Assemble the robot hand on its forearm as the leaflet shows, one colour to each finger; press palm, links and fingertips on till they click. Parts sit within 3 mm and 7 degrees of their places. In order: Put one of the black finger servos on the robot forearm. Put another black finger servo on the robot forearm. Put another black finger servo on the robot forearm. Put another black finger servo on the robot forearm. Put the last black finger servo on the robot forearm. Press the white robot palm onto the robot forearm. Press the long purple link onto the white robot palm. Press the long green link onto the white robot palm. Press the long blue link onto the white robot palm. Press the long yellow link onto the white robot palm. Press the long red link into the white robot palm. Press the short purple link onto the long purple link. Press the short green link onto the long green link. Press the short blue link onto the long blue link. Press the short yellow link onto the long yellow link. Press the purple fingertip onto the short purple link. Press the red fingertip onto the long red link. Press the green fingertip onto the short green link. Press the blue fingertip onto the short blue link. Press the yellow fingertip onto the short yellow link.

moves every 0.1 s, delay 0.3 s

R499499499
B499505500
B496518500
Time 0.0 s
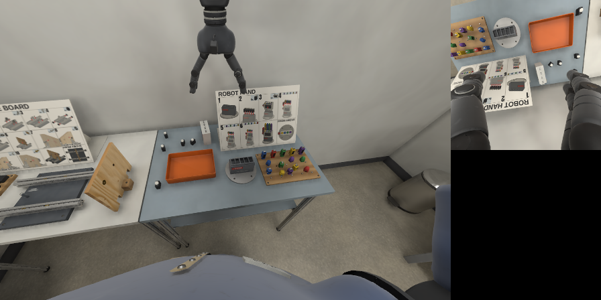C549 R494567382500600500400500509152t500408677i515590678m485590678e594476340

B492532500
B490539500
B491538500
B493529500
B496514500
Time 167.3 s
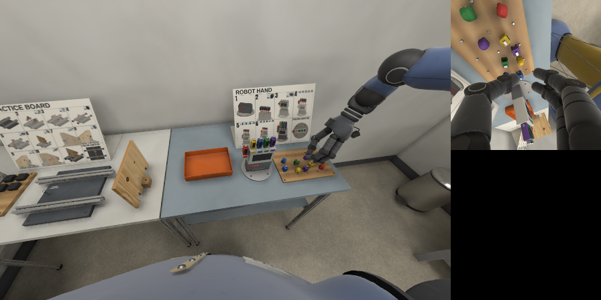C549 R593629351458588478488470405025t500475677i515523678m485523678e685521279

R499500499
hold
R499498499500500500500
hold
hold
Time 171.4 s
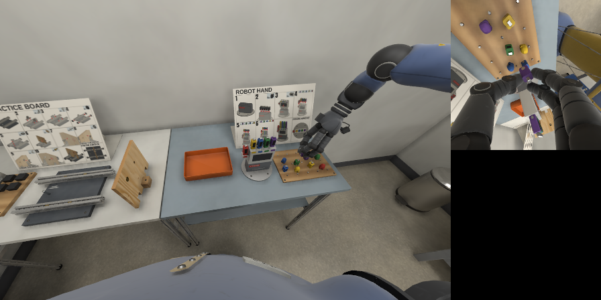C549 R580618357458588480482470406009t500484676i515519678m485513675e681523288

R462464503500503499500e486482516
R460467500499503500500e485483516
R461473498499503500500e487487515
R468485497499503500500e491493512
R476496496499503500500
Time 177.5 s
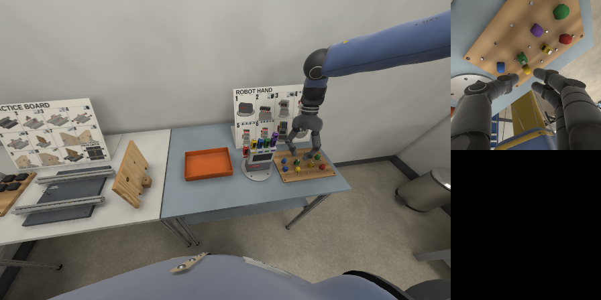C549 R585634358504592461582475448025t500476677i515523678m485522678e649501322

hold
hold
R499504500501498500500
R499510500501497500500
R498514499500497500500
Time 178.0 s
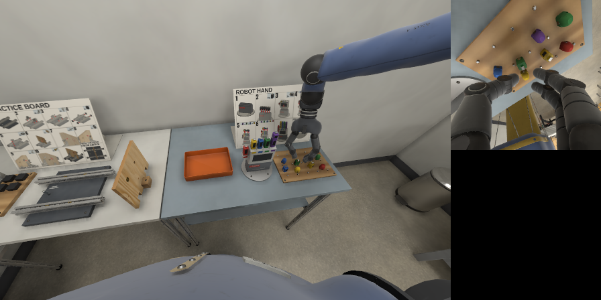C549 R586635358506592462583474451025t500476677i515523678m485522678e648502323

R498514499500498500500
R499513499
R500510499e498506504
R499506499
R498502499
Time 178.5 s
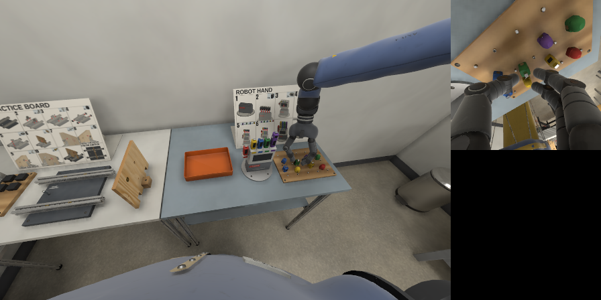C549 R586643359507592462585475455025t500476677i515523678m485522678e647506326

R499500499
hold
Rt500504500i500495500m500495500
Rt500505500i500494500
Rt500505500m500495500
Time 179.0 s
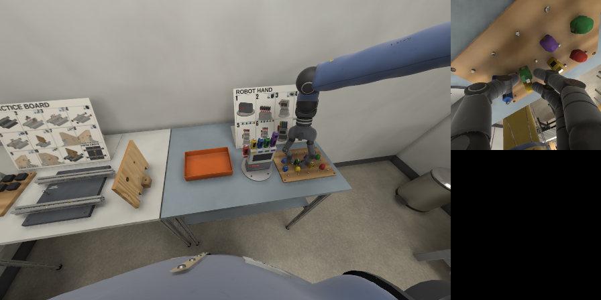C549 R586645359507592462585475454025t500476677i515523678m485522678e647506327

Rt500505500i500494500m500494500
Rt500500499i500494500m500495500
Rt500499500i500499500m500494500
Ri500500499m500494499
Rm500494500
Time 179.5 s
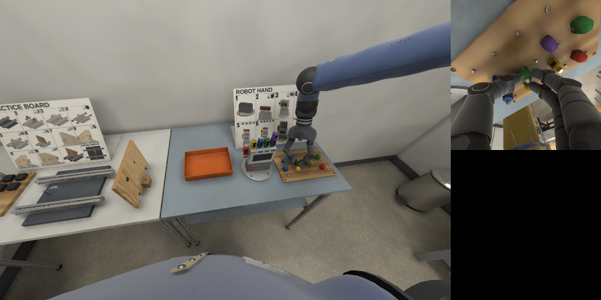C549 R586645359507592462585475454014t500479677i515517679m485515678e647506327

Rt500502499i500498499m500499499
Rt500505498i500495499m500499499
Rt500509497i500492498m500497498
Rt500510496i500491497m500495498
hold
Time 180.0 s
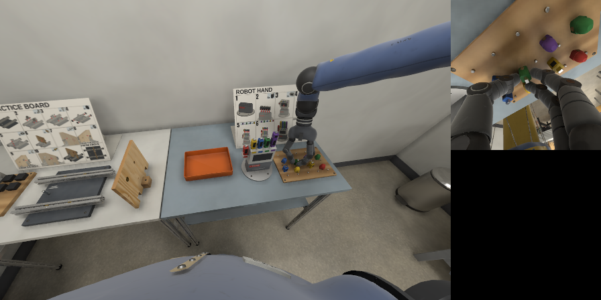C549 R586645359507592462585475454012t500479677i515517678m485509678e647506327

R499497499t500510496m500497499
R499491499
R498483498500502500500t500509497
R494472498500505500500i500490497
R491464498500508500500
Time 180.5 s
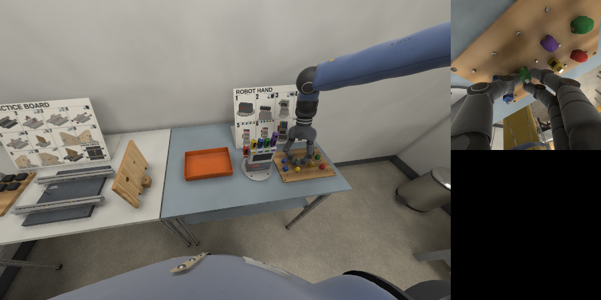C549 R586644359507592462585475454006t500481676i515516678m485504675e647506326

R488457498500513499500e506485486
R485453497500516500500i500488496m500499500e507483483
R483452496499516500500e509485482
R482453496499517500500e507488484
R480454497499517500500e505486484
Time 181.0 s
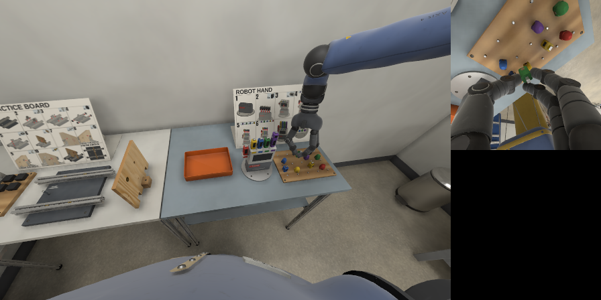C549 R581627358501593463577475441006t500482676i515517679m485504675e649500321

R478455498499517500500e499476483
R476458497499517500500e499478484
R475461497500517500500e503488486
R475467497500517500500e507497489
R475472498499517501500e508502492
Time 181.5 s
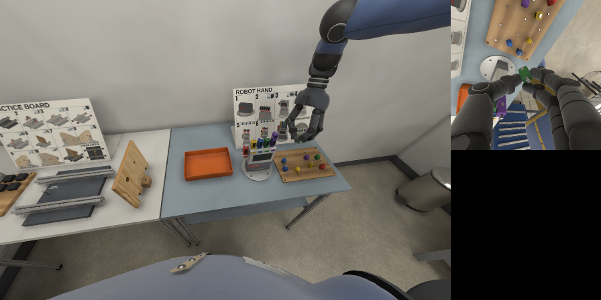C549 R569599356488593465551475418006t500482676i515516679m485503675e652486309

R475478498499517501500e508505495
R476483498500517500500e509508496
R476489498500518501500e510510496
R477494498500518501500e510514499
R479499499500517501500e512522503
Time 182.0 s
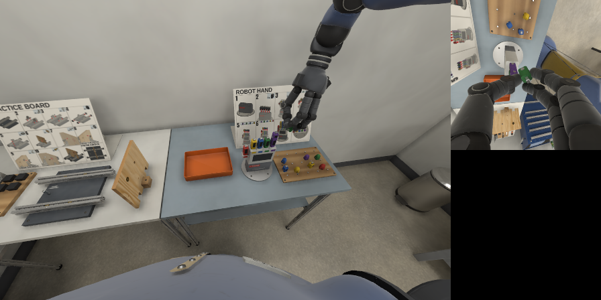C549 R557586356479593470525476406006t500482676i515516679m485503675e654485305

R480505499500517501500
R482510499500517501500
R484514499500516500500
R487516499500513500500t500507498i500487495
R491517499500509501500
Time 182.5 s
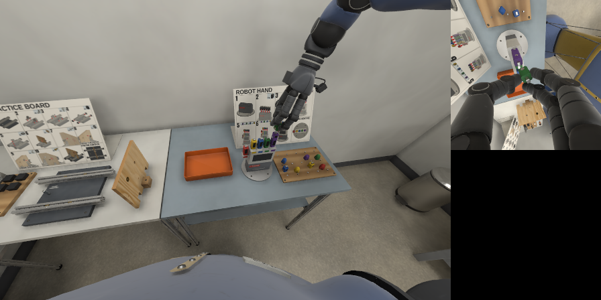C549 R545586356470593479492476403006t500482676i515516679m485503675e658492306

R495513499501505501500
R498509499
R498504499
R498500499500500500500
hold
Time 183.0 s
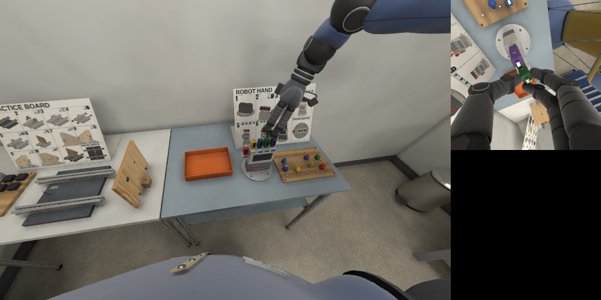C549 R540595356466593485475476406006t500481676i515516679m485503675e661500308

R499499499
R500499500
R500499501498501500500
R500500502496502499500
R499502502497501499500
